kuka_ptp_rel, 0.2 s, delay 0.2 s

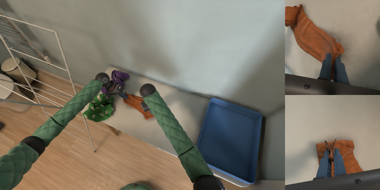R joints 36 4 -57 81 32 -106 0, 699 127 65, -8 -12 -99, -83 56 0, 7. L joints 14 36 -18 88 71 -80 18, 727 346 47, 7 -56 -83, -10 82 -56, 7. Torso joints 932. Base. Camera 368 -44 953, 41 27 -87, 43 -90 -8

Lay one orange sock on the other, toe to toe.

R: PTP_REL {A1 1.97, A2 -3.23, A3 -1.24, A4 -7.25, A5 0.30, A6 -2.90, A7 -0.95}
R: GRIP(7.6)
L: GRIP(7.1)
